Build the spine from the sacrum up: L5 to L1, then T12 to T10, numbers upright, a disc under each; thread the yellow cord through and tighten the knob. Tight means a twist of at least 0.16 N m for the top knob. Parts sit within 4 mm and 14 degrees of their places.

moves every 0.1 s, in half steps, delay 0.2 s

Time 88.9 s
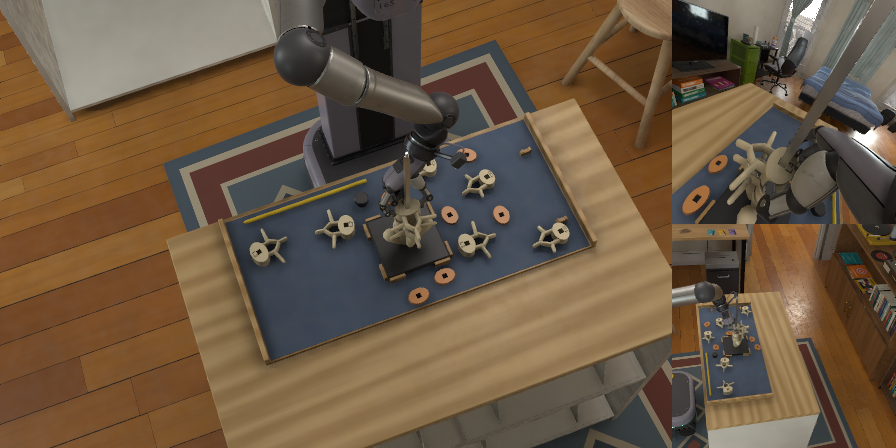C564 R511885436515589457405501469027t515512593i514566594m505537553r491536547e471799463

Rt502519495i503481494
Rt500507499i501492499
Rt501499501i500500501
Rt501498502i500501503
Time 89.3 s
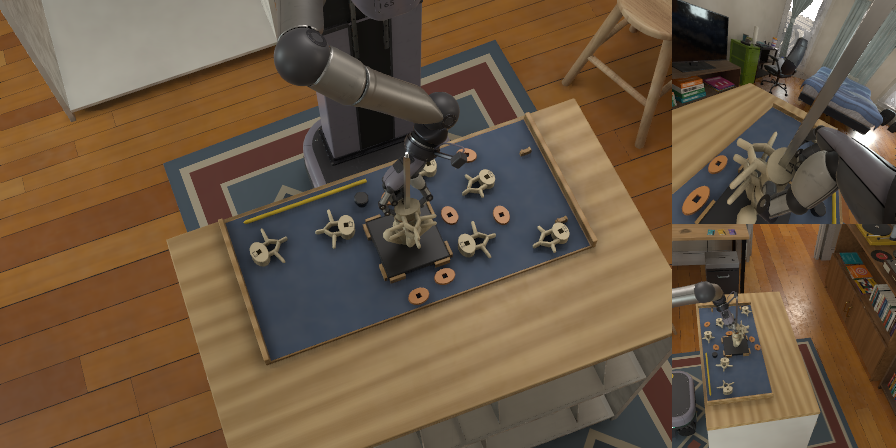C564 R511884436515589457405501469027t515513593i513567595m505537553r491536547e471799463

Rt500498503i500501503
hold
R502506502i500499501
R500496510
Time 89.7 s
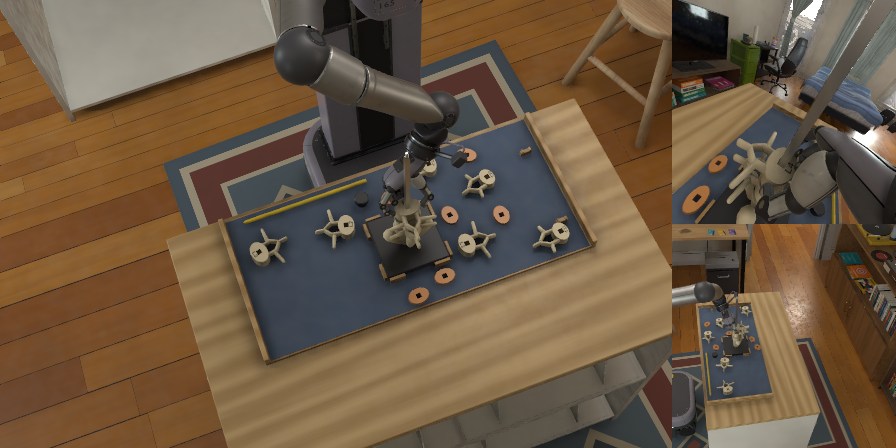C564 R511884436515589458405502469031t515510596i512570598m505537553r491536547e471799463

R495484522
R494476550
R498480576i500498500
R511514602498498502500
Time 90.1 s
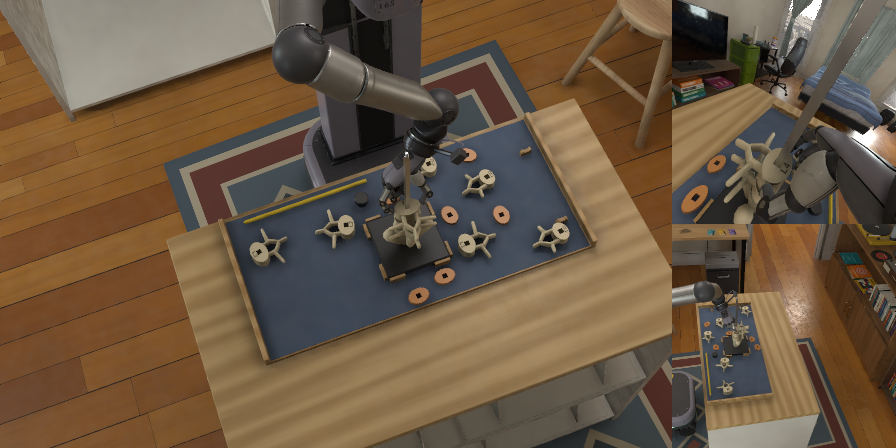C564 R510882437515589458405502469031t515510596i512570598m505537553r491536547e470798463

R524554615498496502500t499497500i500502499m500499504r500499504
R544592610500492502500t498496500i500504499m500500505r500498505
R565610592500492502500t498496500i500505499m500500505r500498506
R590606555500490500500m500500505r500499505
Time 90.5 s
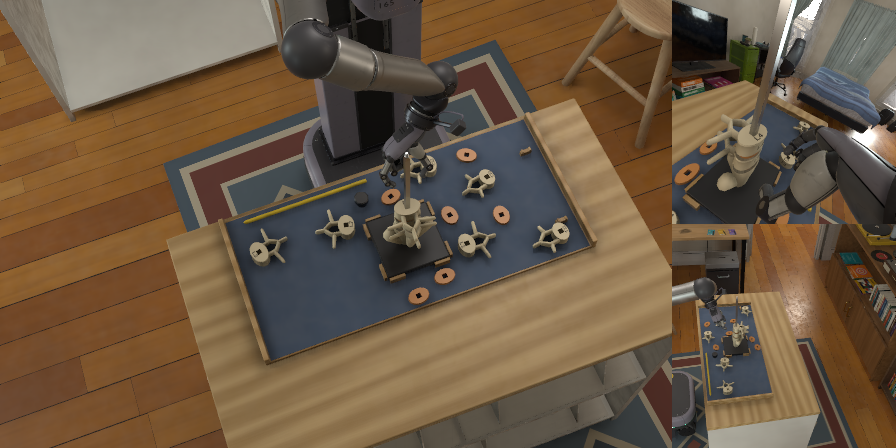C564 R512885453516589457405501467032t515509596i512569598m505537555r491535549e474797464

R613606522500490500500t499498499i500502499m500500504
R630590490500488500500m500500503
R641574473500488500500r500500501
R639558466500488500500i500501500m500500501
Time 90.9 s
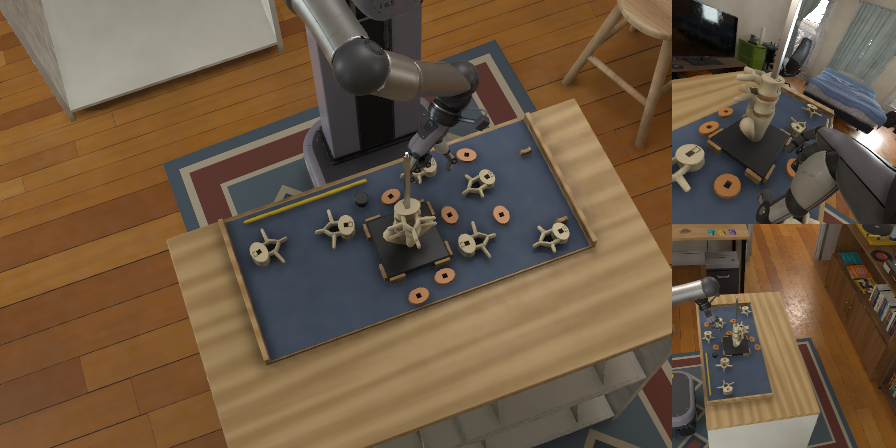C564 R526900461517589458407500463037t513505596i512573597m505537561r491534554e493810464

R629546468500490500500
R607540471
R583538475500494500500e529568523
R553534480
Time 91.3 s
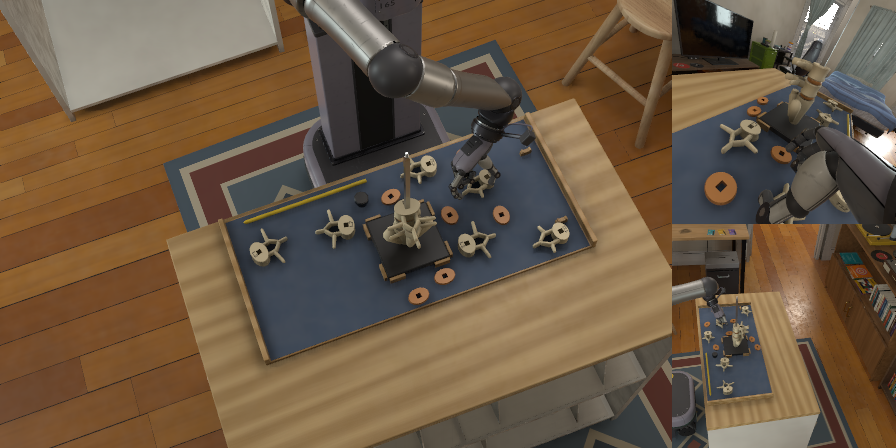C564 R548909456518589459409499458038t513505596i512574597m505537562r491534555e507822470

R527528485
hold
hold
R500510498
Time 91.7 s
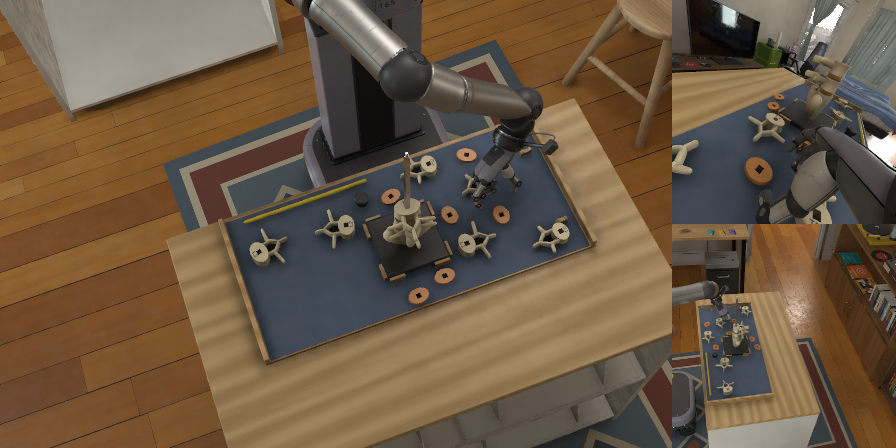C564 R557913453519589459410499456038t513505596i512574597m505537562r491534555e512831473

hold
hold
hold
hold
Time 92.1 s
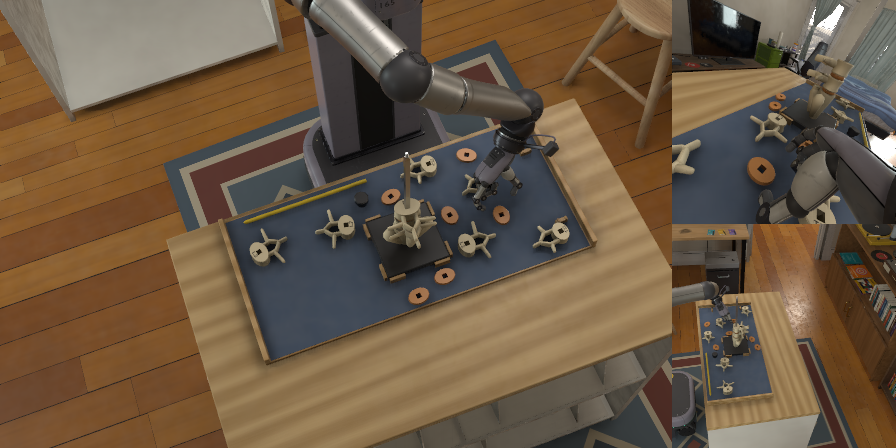C564 R557914452519589459410499456038t513505596i512574597m505537562r491534555e512832474

hold
hold
R498506500
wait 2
R498506502
hold
R500506502
hold
R502512498t500505496i500495495
R506524490500500498500t500505495
R511536484i500495496e498536504
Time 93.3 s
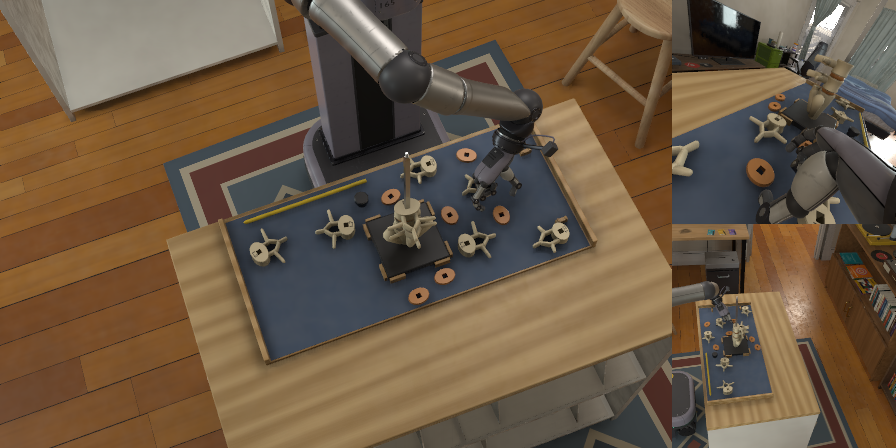C564 R556914452519589459410499456038t513505596i512574597m505537562r491534555e511832473

R513542482t501504498i501496499e496546506
R511542482t500502500i500499500
R506536486t501510498i502491497m500500498r500500499
R504530490t500503499i500498499m500499500r501500500
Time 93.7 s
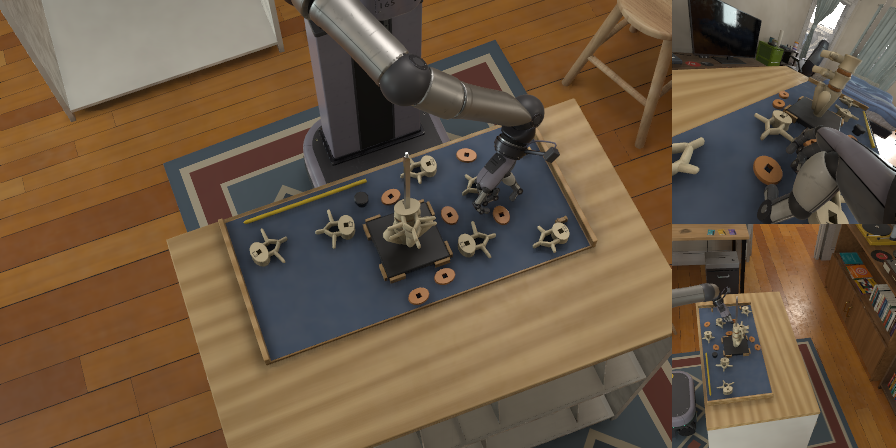C564 R558917450520589459410500456030t513510591i513568592m505537562r491534555e511836474

R502522496t501507499i501492498m500500499r500500499
Rt500497500i499503501m500500501r500500501
Rt500497501
hold
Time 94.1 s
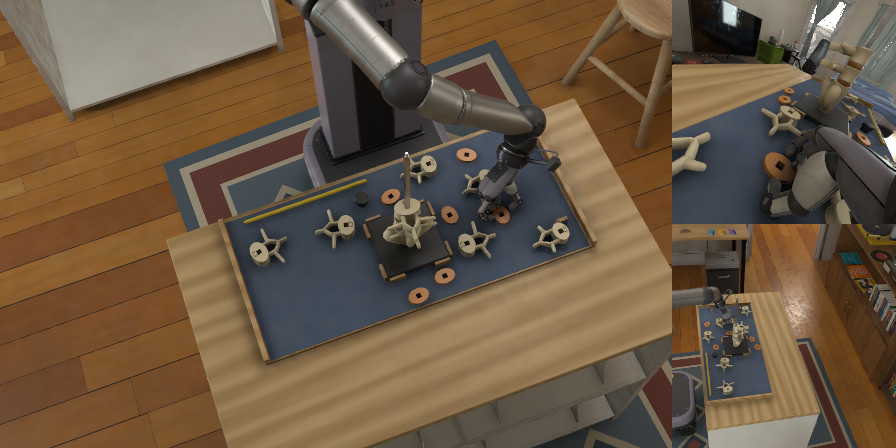C564 R559921448520589459410500456021t513516590i514563590m505536562r492534555e512840475

hold
R500510502
R500512502
hold
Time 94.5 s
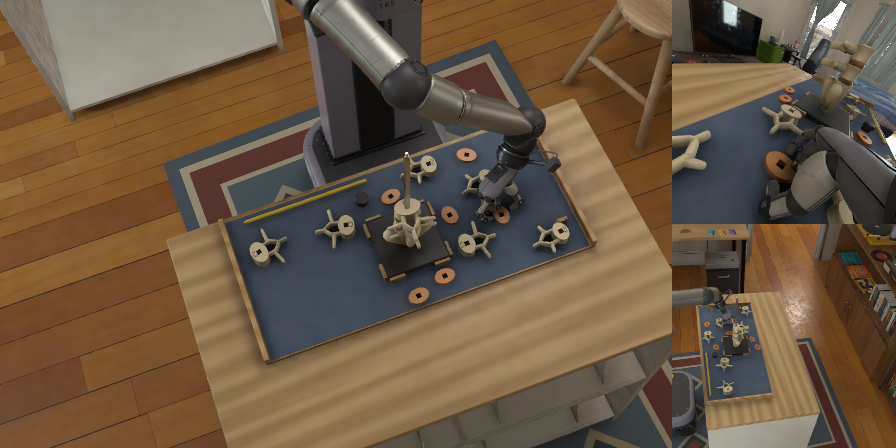C564 R559922448520589459410500456025t513514591i513565591m505537562r491534556e512841475

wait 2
R500510498t501508500i501492501
Rt500508499i500496499
R502510496t501513497i502487496m500500498r500500498
Rt502520493i504481491m500500497
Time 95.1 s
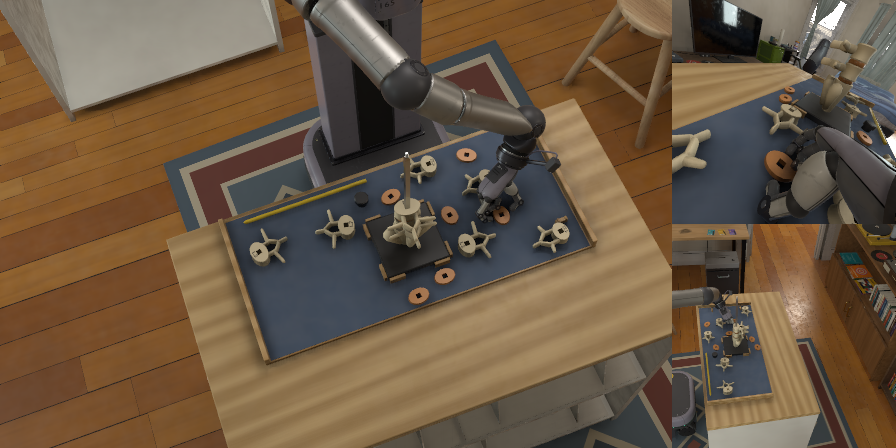C564 R559922448520589459410500456024t514514591i513565591m505537562r491534556e512841476

R500508498t502520492i504480491r500500497
Rt502519493i503482492m500500497
R498502500t503521491i501480490m500500497r500500498
R498490500t503521490r500500498
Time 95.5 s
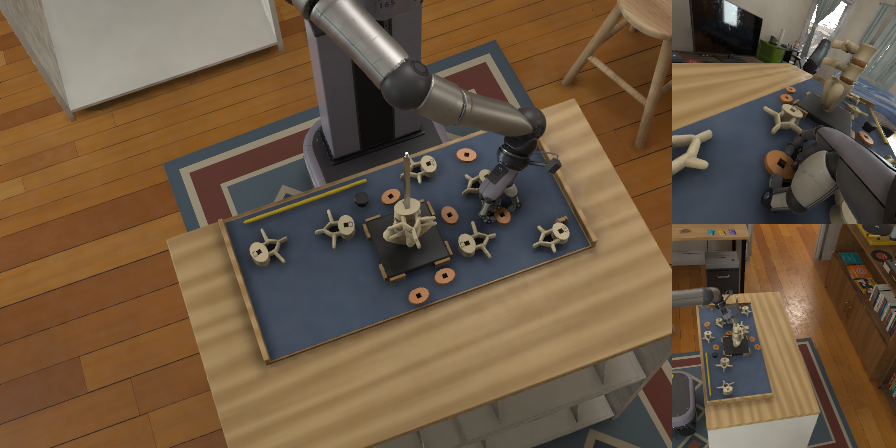C564 R559922448520589459410500456014t514521590i517560591m505537560r491534554e512841476

R494466496500494500500t504522488i503478488m500500497r500500498
R490438488500486500500t503518491i504482492r500500498
R485406477500476500500t502514493i503486494m500500498r500500498
R479380469500464500500t501511495i501488495m500500498r500501498
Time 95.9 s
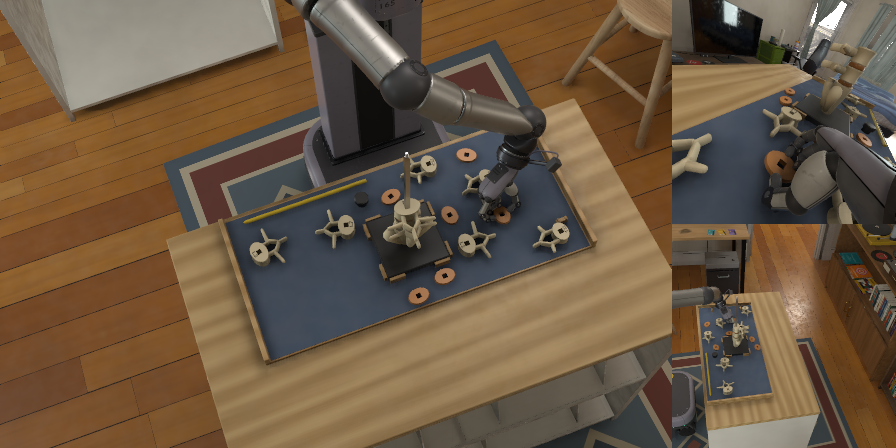C564 R559920448521589459411500455014t514522591i514559591m505537556r491534551e511839475

R471362459500454500500t501513494i500486494m500500498r500501498
R464352453500446500500t502515493i502484493m500501498r500501498
R462350447500442500500t502518492i503482492
R460352443500438502500t502520490i503480490r500501499
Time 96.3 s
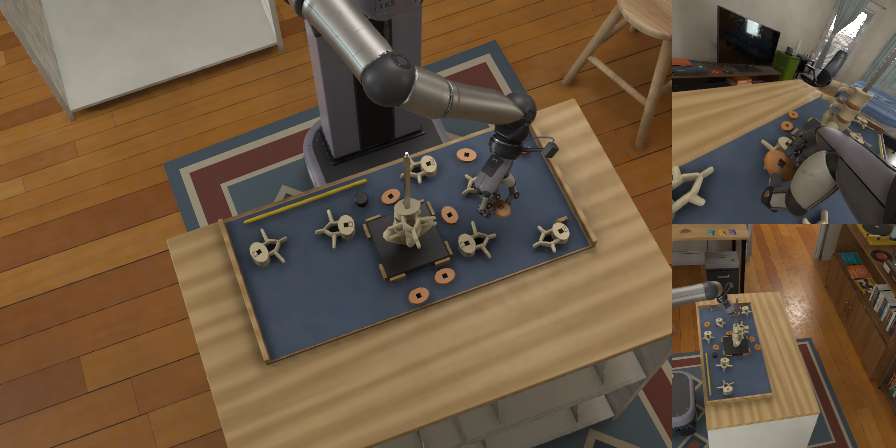C564 R556902443527589464420500441014t515521591i514559591m505537554r491534549e503823467

R458354441500436502500t502522489i504479488
R458352439500434500500i504479489r500501499e348412509
R456354443500434500500e345430519
R454354444500432500500t503519491i503482491e349448527
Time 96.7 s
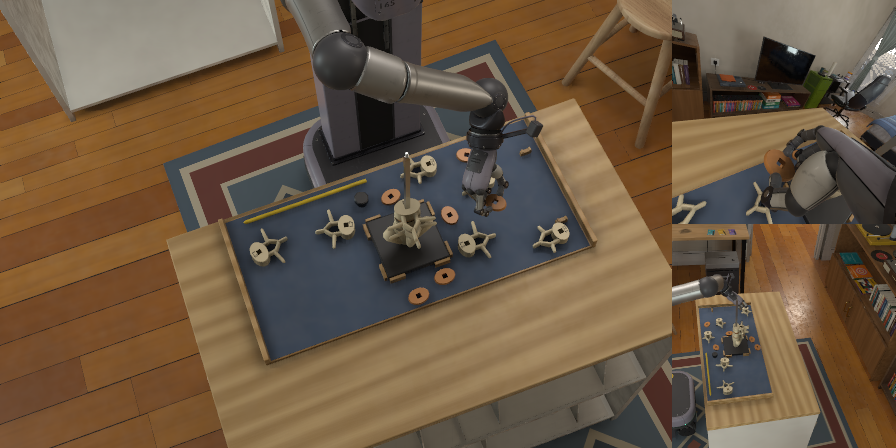C564 R550878434537589475443500418014t514521591i517559591m505538553r491535547e483802464

R450356448498432500500t502515493i502486494m500500499r500501499e357464533
R444354450498430500500t502510495i502490496m500501499e367480538
R433356458498432500500t501509496i501492497e377496538
R421362469498434500500r500500501
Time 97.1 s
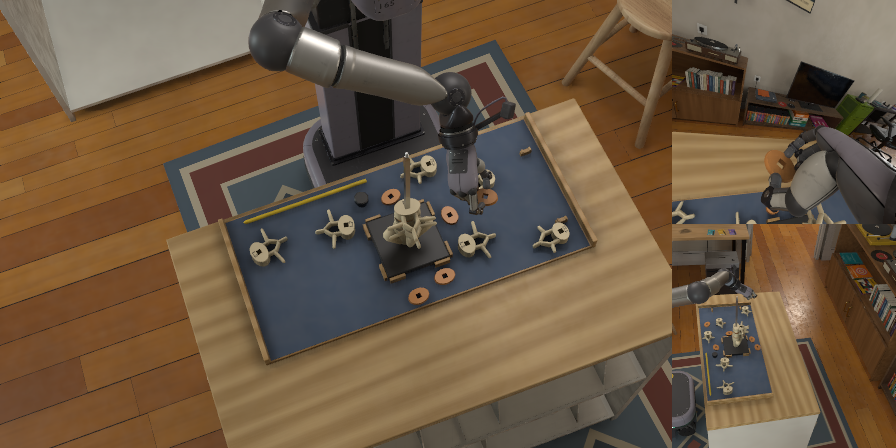C564 R543854425544589490476501403014t515521591i514559591m505538552r491536546e459792467

R400384491498436500500m500500501
R382414512498438500500
R373458532498446500500t500510496i501490496m500499501
R380494546498452500500t500512495i502488495
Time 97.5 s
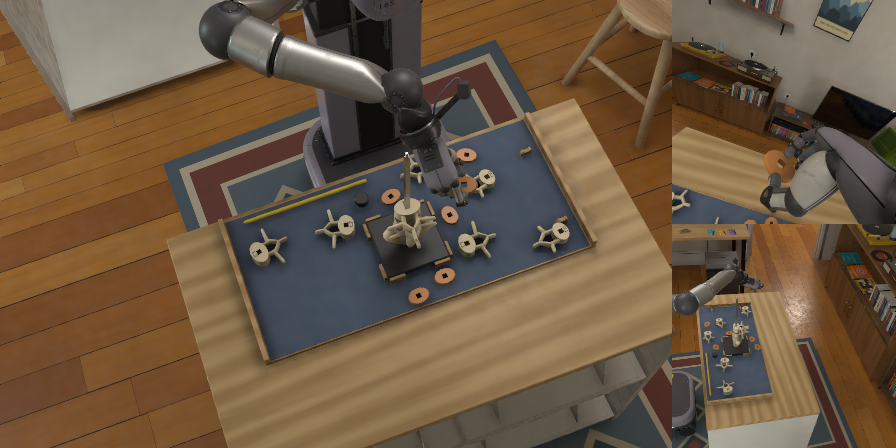C564 R531831420544589506512501401015t515521591i514559591m505539552r491537546e440793473

R406522553500464500500t501515494i503486494
R436530550500472502500t501517493i503484493
R467526539502482502500t501519491i503483491
R487518526t501518492i502483492
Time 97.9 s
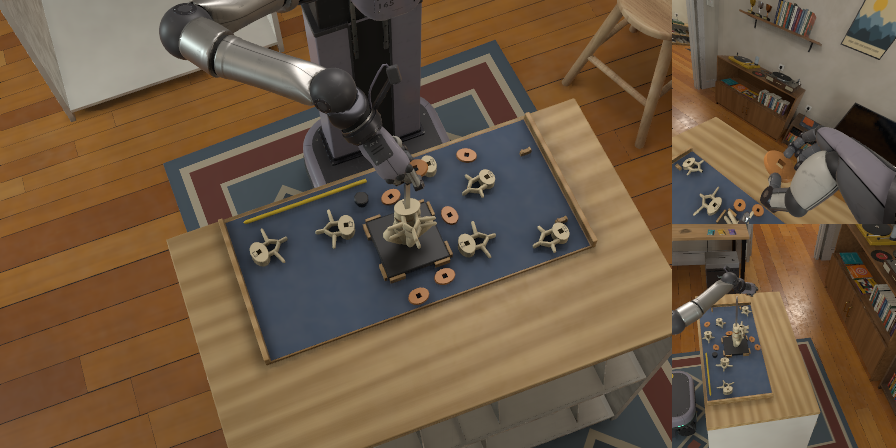C564 R511827426542589517538499407015t515521591i514559591m505538553r491537547e422802481

R497512516t500513495i502487495m500500499r500500499
Rt500509497i501491497
R502504504500498500500
hold
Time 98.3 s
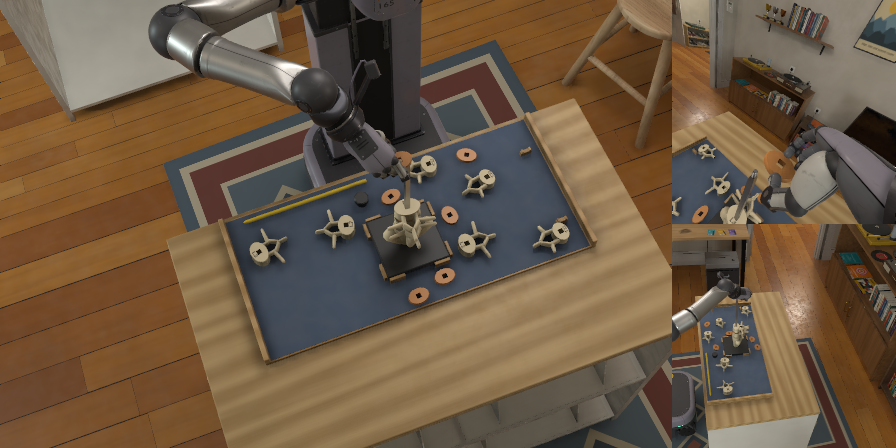C564 R507830431540589520545500411015t515521591i514559592m505538553r491537547e417806484

Rr500500501
hold
hold
hold
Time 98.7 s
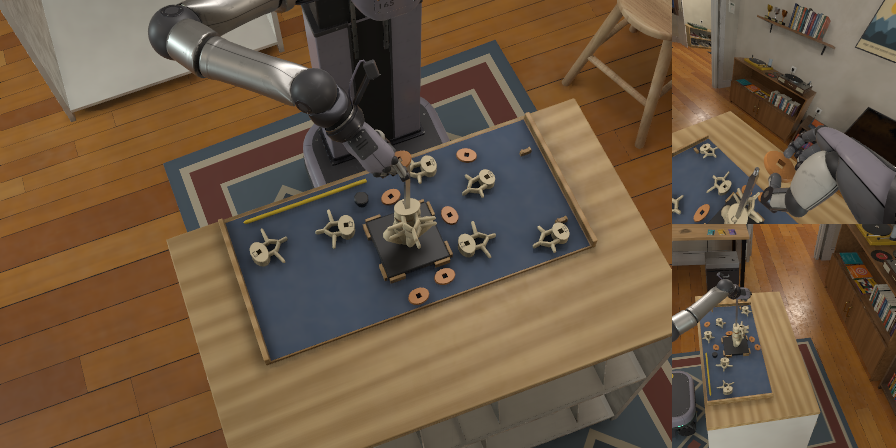C564 R507830431540589521546500411015t515521591i514559592m505538552r491537546e417806484

R504500502
R504498502
hold
R504498502
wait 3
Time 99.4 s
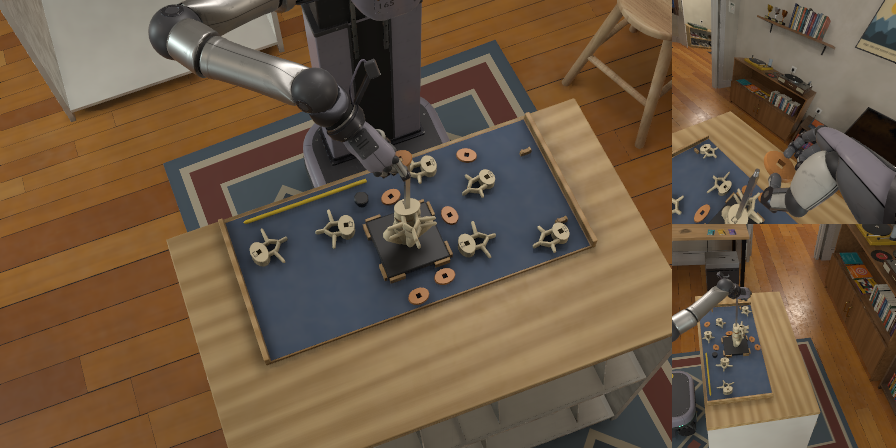C564 R507829431540589521546500411015t515521591i514559592m505538552r491537547e417806484

R502502502
R504502506496502502500
R508504510494504504500
R510504514492504506500
R509504516492504506500
R509504516492504506500
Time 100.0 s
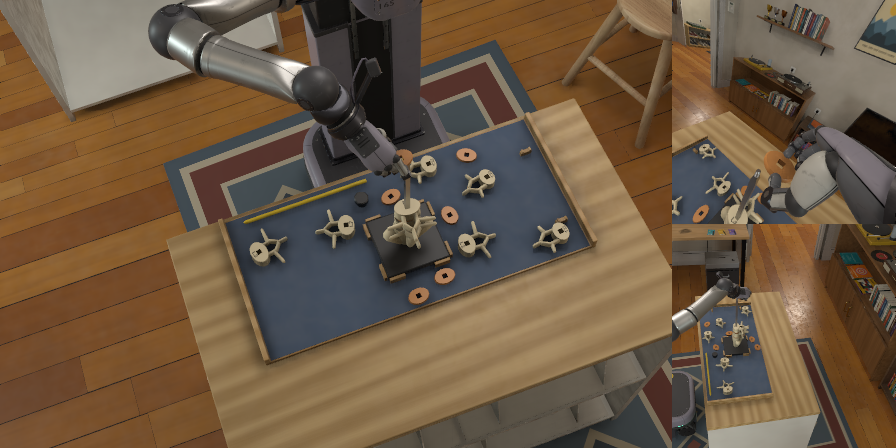C564 R508830431540590519545499411015t515521591i514559592m505538552r491537547e417806484

R509504516492506506500
R511504516492506506500
R511502516492506506500
R511502516492504506500
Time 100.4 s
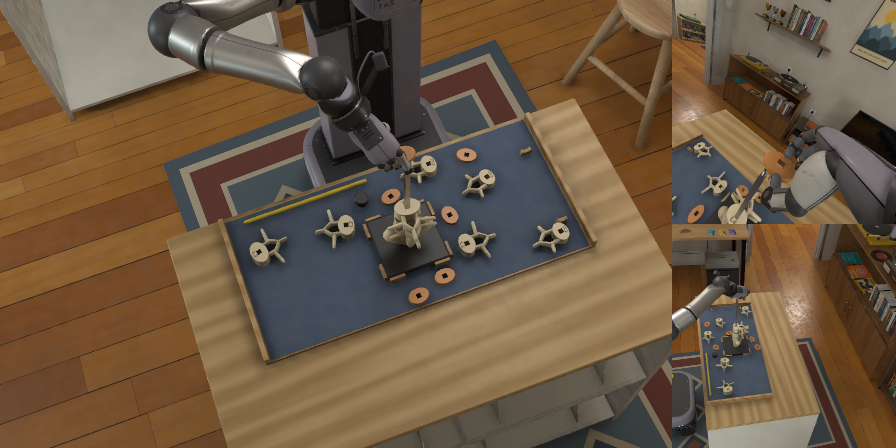C564 R509830434537592514543497410015t515521591i514559592m505538552r491537547e417805484

R510506512
R506512508
R504516504
R502518504
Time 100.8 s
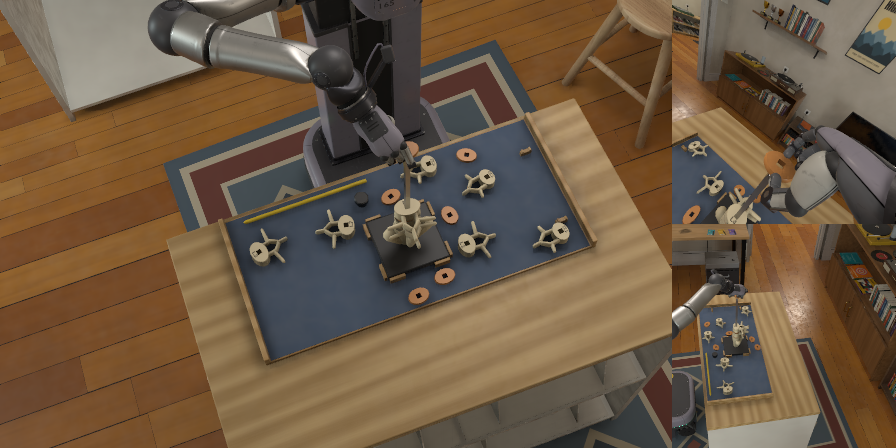C564 R510830436535593509541494409015t515521591i514559592m505538552r491537547e418804484

R502518504
R502514502
hold
hold
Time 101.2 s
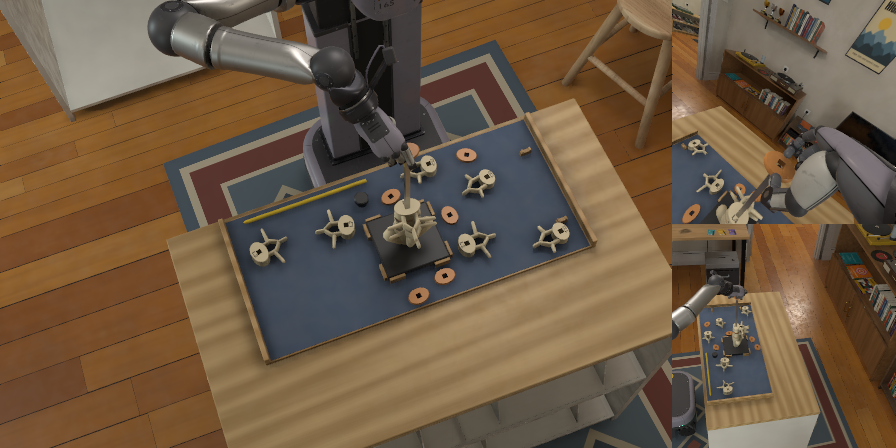C564 R510833436535593509540494409015t515521591i514559592m505538552r491537547e417804484

hold
hold
R502512502
R504524502
R504540502
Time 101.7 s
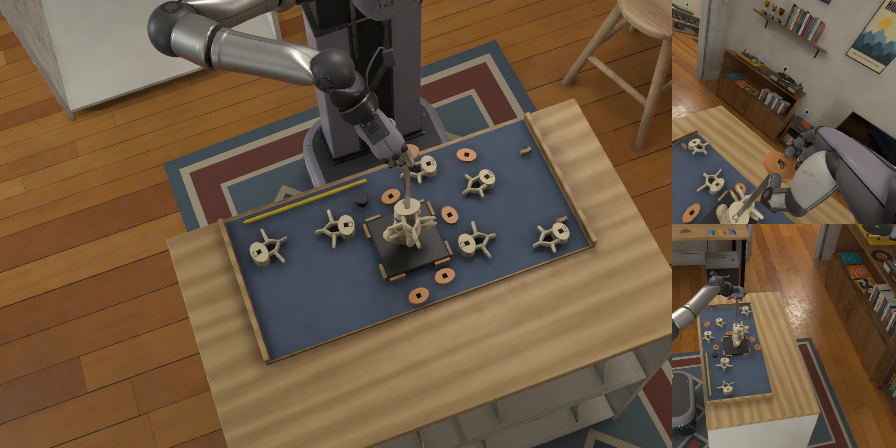C564 R510834436535593509540494409015t515521591i514559592m505538552r491537547e417805484

R504552504
R502570506
R500588506t500509497i502491496m500500501
R500610506t500511496i502488495
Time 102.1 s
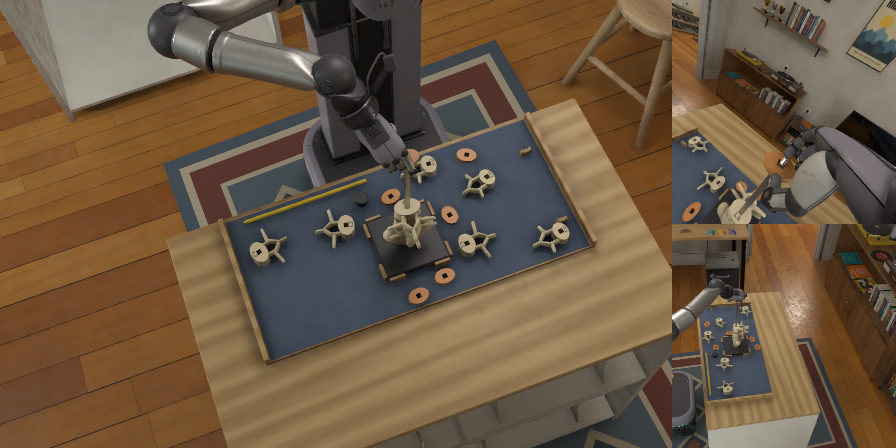C564 R510838436535593509540494409015t515521591i514559592m505538552r491537547e417806484

R502630504t500513495i503486493
R504646502t500515494i503484492
R504650500t501517492i504482490
R504630500t502519491i504480489
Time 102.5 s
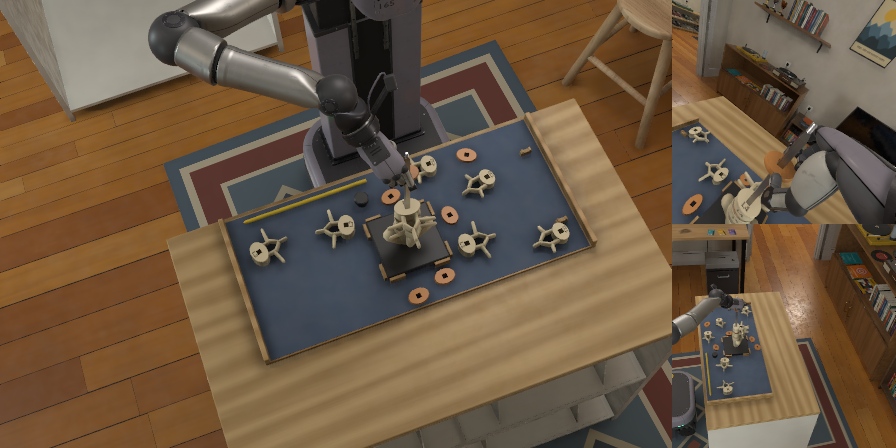C564 R510854436535593509540494409015t514521591i514559592m505538553r491537547e416810483

R506602500t503520490i503480488
R506570500t502519492i502482490e508526486
R502550502t501514494i503486493m500500499r500500499e504522492
R502532502t500513495i502487494
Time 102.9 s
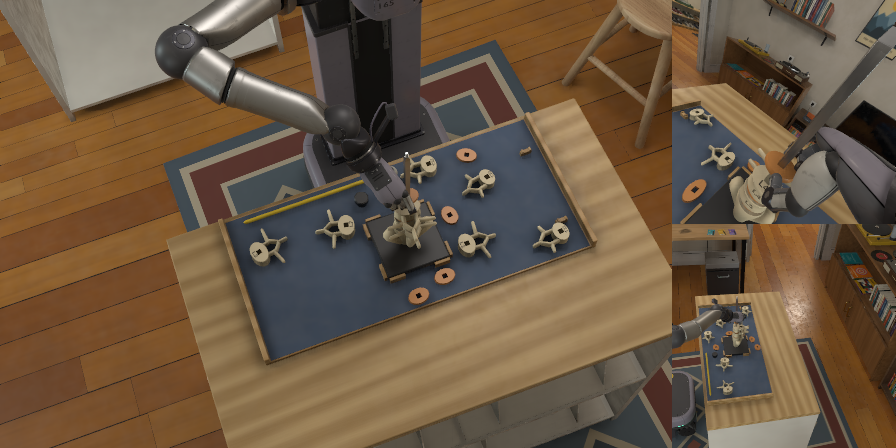C564 R511875436535593509540494409015t514521590i514559591m505538553r491537547e419815479

R502522502t502515494i500485493
hold
R500506502t501510497i501490496
Rt501509497
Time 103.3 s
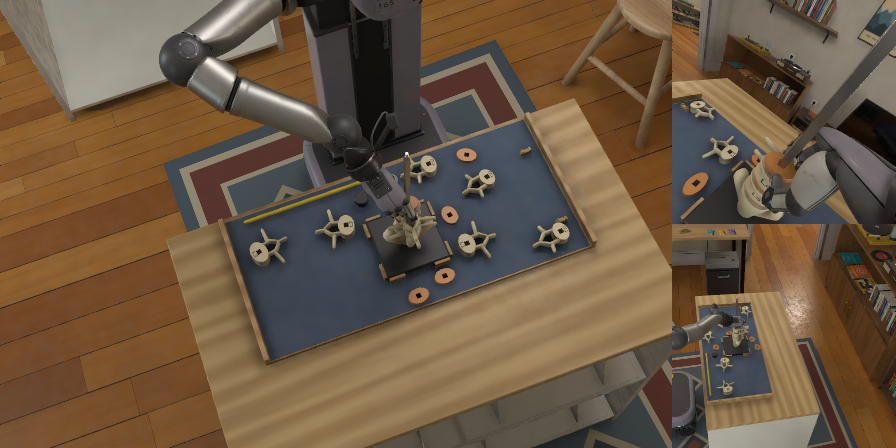C564 R511881436535593509540494409015t514521590i514559591m505538552r491537546e419818478

Rr500500501
Rm500500501
Rt501510496i502489495
Rt500509497i501491496
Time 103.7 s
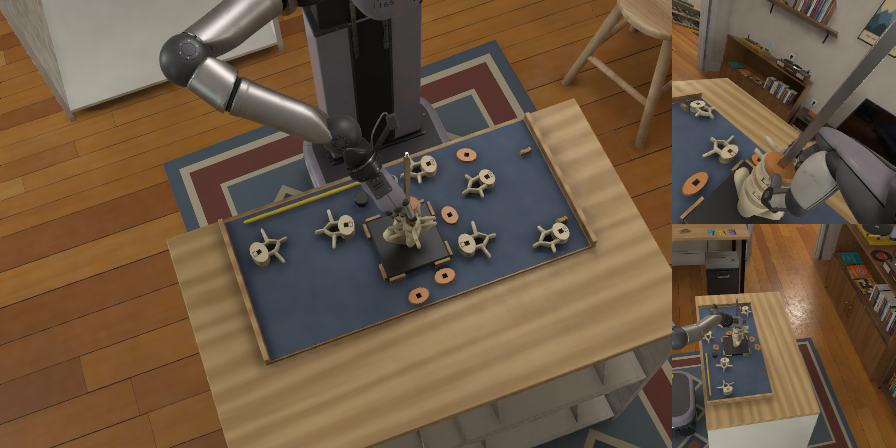C564 R511881436535593509540494409015t514521590i514559591m505538552r491537546e419818478

Rt500503499i500497499m500500499
Rt500499500i500501500m500500499
Rt500498500i500502500
Rt500496501i500503500
Rt499495501i499504500
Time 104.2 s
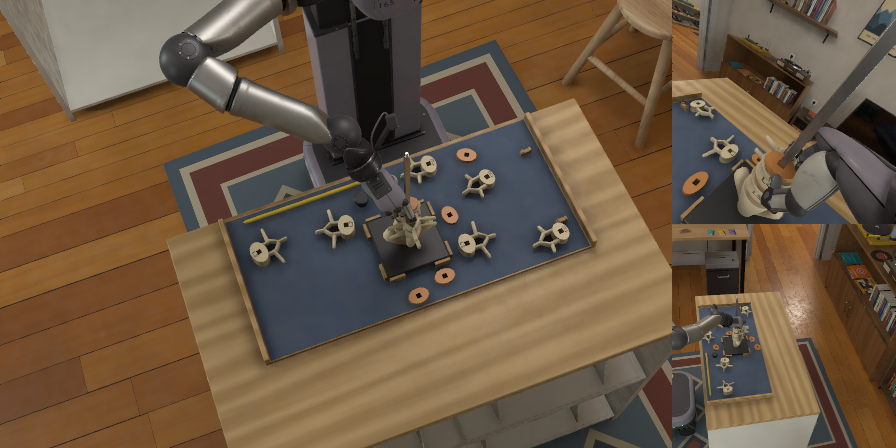C564 R510881436535593509540494409016t514520590i514560591m505538552r491537547e419818478

Rt499493501i499505500m500499504r500498503
Rt499496499i499503500m500499507r500497505
Rm500499507r500498505
Rm500500506r500499505
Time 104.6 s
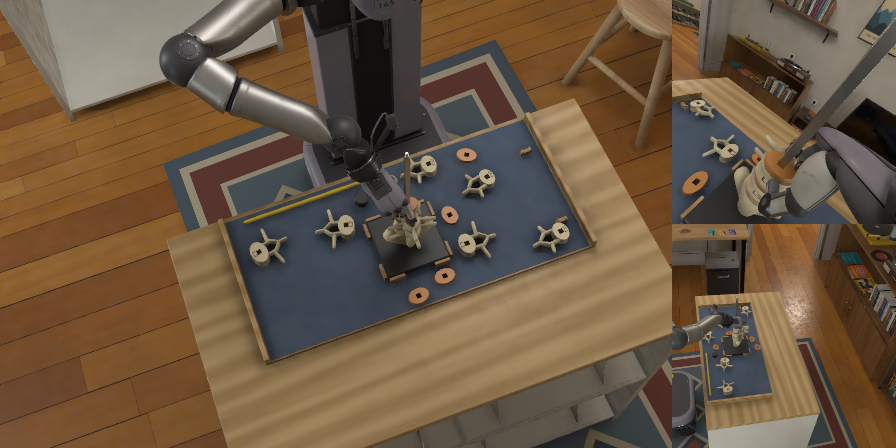C564 R510882436535593509540494409024t514514591i513565591m505537554r491535548e419818478

R500498502m500500504r500500504
R494488500m500500503
R484476501
R464472513496498494500
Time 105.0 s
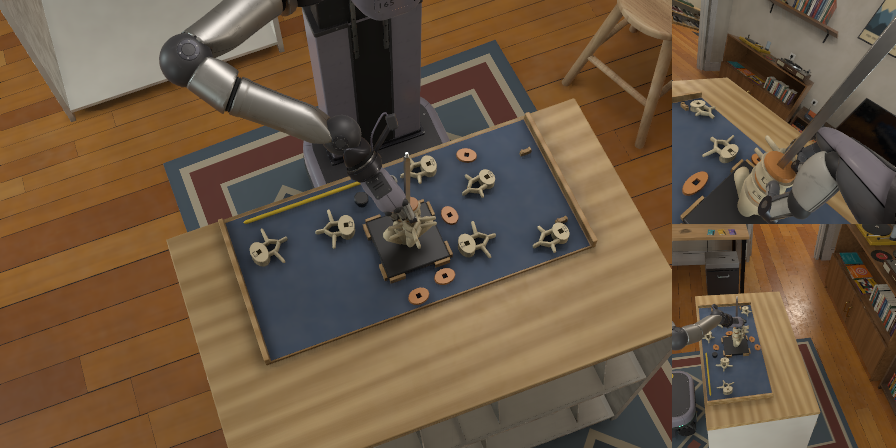C564 R510881436535593509540494409025t513513590i513565591m505536561r491534554e419818478

R443480528493496484500
R420506549485494467500
R410534563478494451500
R410544563472492443500
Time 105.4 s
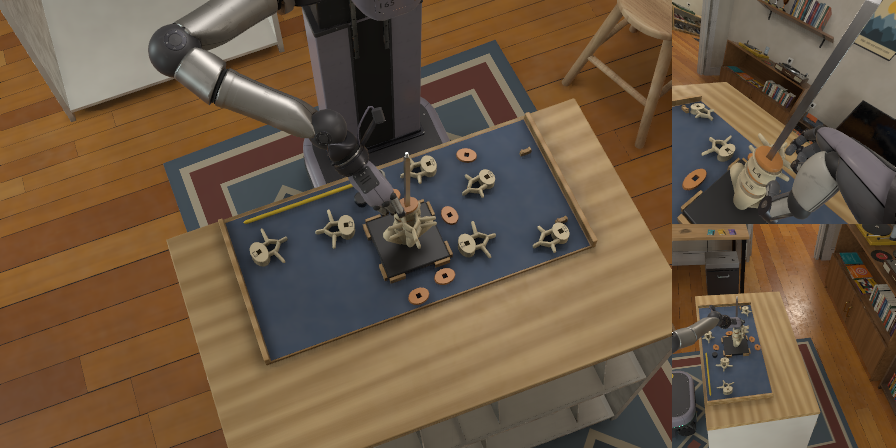C564 R504877438539592507541490409025t513513590i513565591m505536562r491534555e413819484

R416542553468494441500
R411538539468496443500e473506597
R395542531468494445500e486490560
R381546530479490463500e491480540
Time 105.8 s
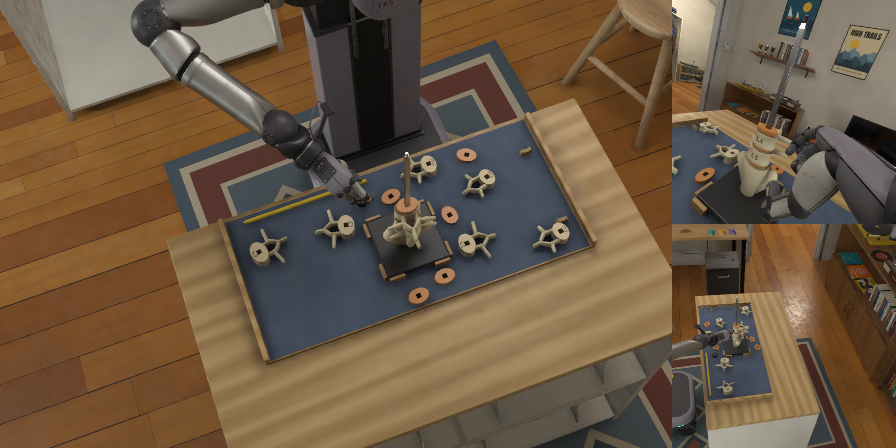C564 R491883447565576497538465414025t513513590i513565591m505536562r491534555e401831509

R373544534498486494500
R377538530519486525500
R387534520532488549500
R394534503540490561500
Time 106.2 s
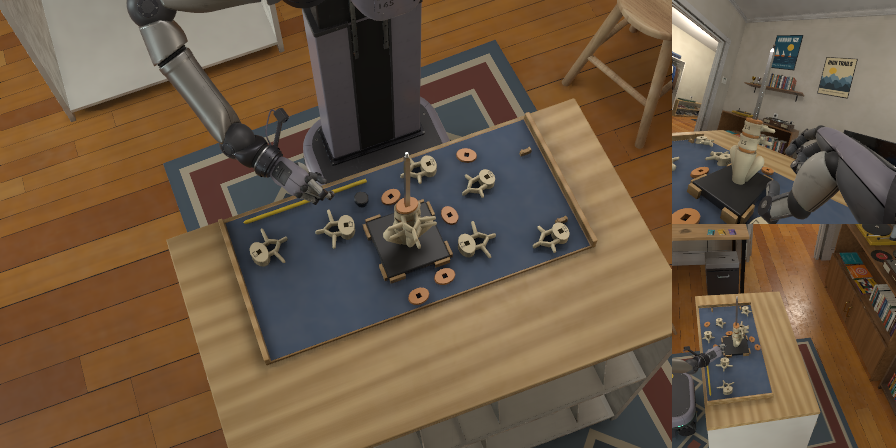C564 R472889451577564493534450420025t513513590i513565591m505536562r491534555e399829518

R395536483542492567500
R393540455538492559500
R394546423531492545500
R403550401521494529500
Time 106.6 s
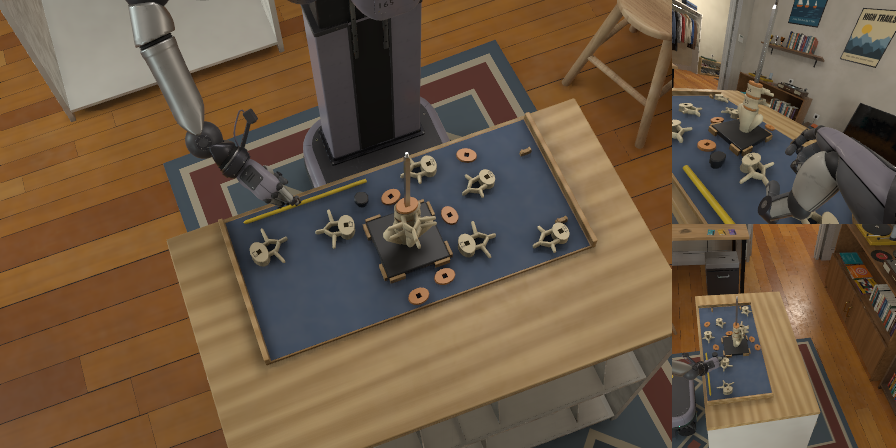C564 R454895452553584513550481416025t513513590i513565591m505536562r491534555e399818520

R417552391
R437554404
R458552425
R478544449
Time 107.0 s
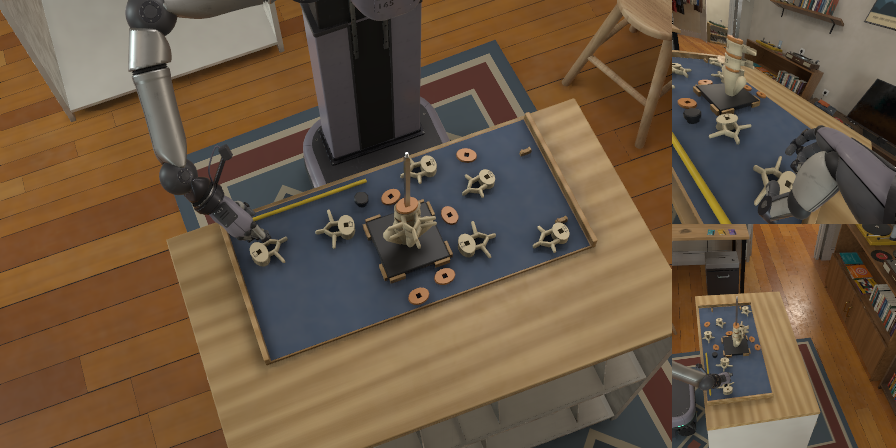C564 R438903438539589524555499416025t513513590i513565591m505536562r491534555e401822507

R491532474
R498520488
hold
hold
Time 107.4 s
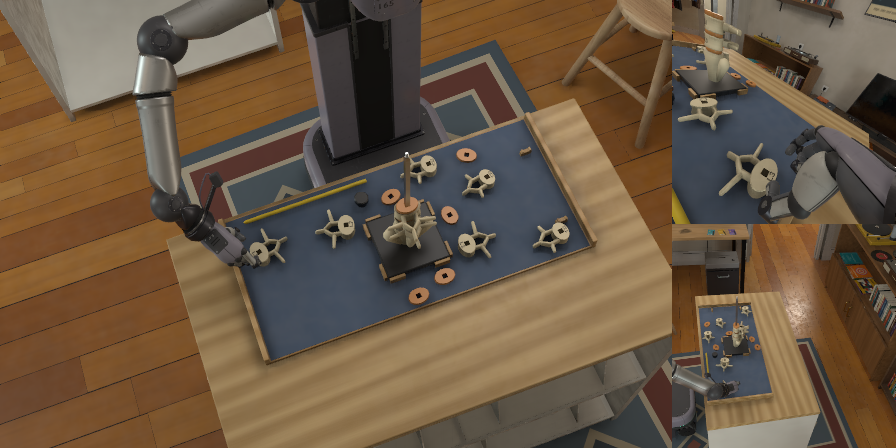C564 R434909430538589525555500416025t513513590i513565591m505536562r491534555e404831499

hold
hold
R506514506t500492504i499508504
R510526510500502502500
R514536514
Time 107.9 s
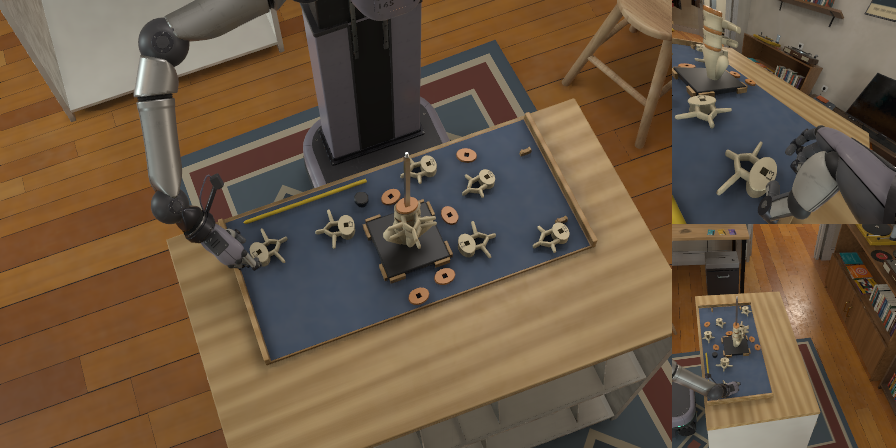C564 R434910429538589524555500416025t513513590i513565591m505536562r491534555e405832498

R514538512t499497502
R512536512
R510528510
R508520506
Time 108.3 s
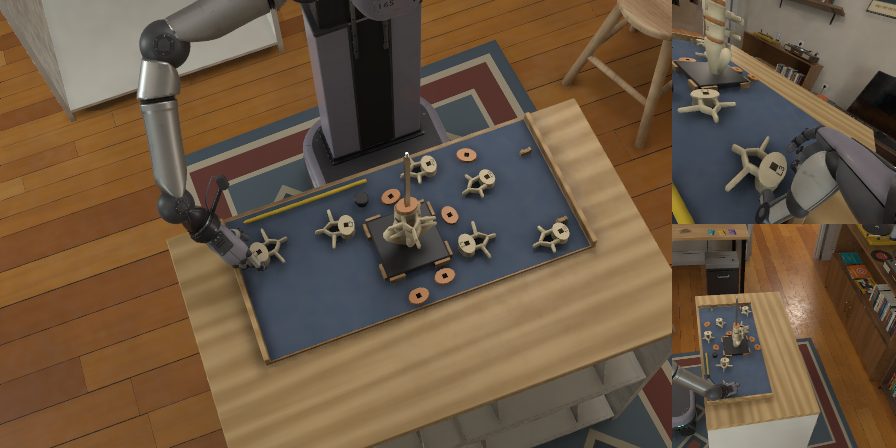C564 R435915431537590524554500416037t513505594i512573595m505536562r491534555e405833498

R506512504
hold
hold
hold
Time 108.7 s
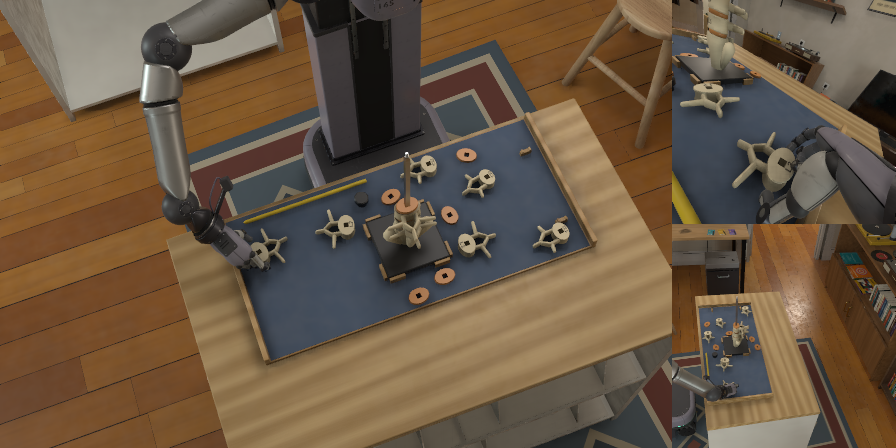C564 R436918432537590524554500416037t512505595i512573595m505536562r491534555e406834497

R504502500t501503497i501496496
R506502498t501512495i501489496
Rt501507500i501493500m500500499
R504500500t501515497i502486496m500500498r500500498
R504500502t502522494i504480491m500500497
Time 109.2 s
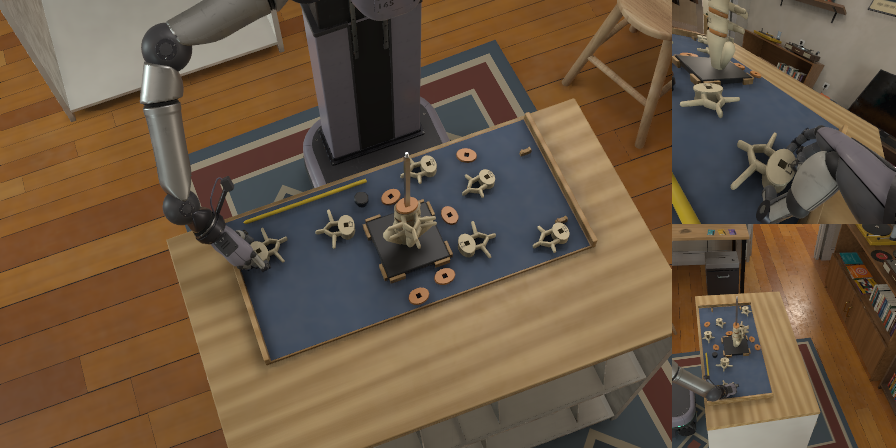C564 R437918432537590524554500416028t513511592i513567592m505536562r491534555e406834497

R504500502t502524492i504478489r500500498
R502494502t502526489i504476488m500500497r500500498
R502482502500504500500r500500498
R504464502500512498500t502525490i505477489m500500497r500500498
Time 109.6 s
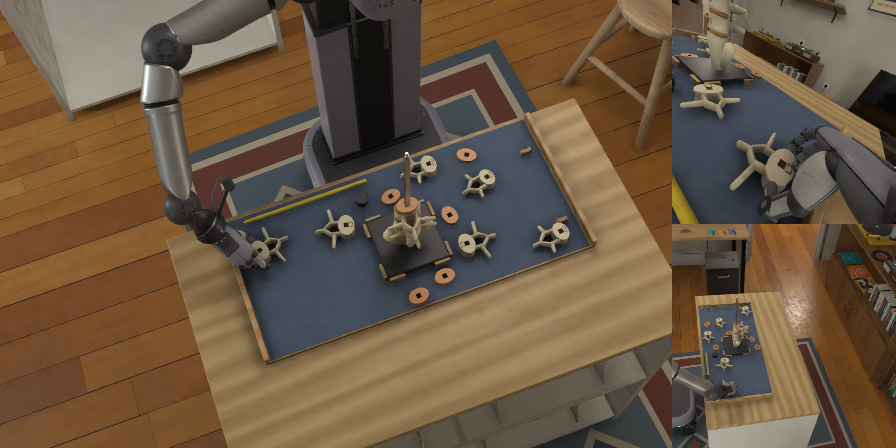C564 R437918432538589524554500416026t514513592i514565592m505536559r491534553e406834497

R510444502498526496500t501524490r500500498
R516424503494542488500t501523491i504478490m500500497r500500498
R524410505491554480500t501519493i500480491r500501498e478424563
R528410505487562470500t502517494i499481492m500500498r500501498
